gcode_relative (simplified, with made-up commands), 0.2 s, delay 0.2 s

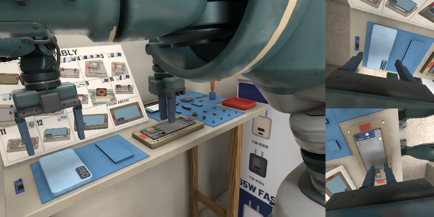R 344 48 54, 0 0 -100, -100 -2 0, 26. L 362 341 74, 0 0 -100, 1 -100 0, 92. Base. Camera -116 395 271, 77 -56 -31, -60 -80 -6

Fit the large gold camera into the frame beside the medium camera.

T1 G91 G1 X8.5 Y-28.4 Z-1.2
